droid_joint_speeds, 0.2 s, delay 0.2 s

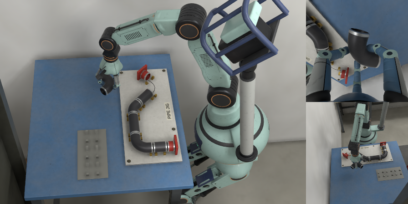R joints 19 10 104 5 56 45, 414 -138 958, 1 0 -100, 41 -91 0, 42, tips 0 -27 145, 31 17 147, -21 13 145. Torso joints 187. Camera 437 1238 2453, -10 -64 -76, -99 11 4

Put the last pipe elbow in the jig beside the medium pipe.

[0.41, -0.49, 0.70, 0.09, -0.19, -0.61, 0.81, 0.000, 0.000, 0.000, 0.000, 0.000, 0.000, 0.000, 0.000, 0.000, 0.000]
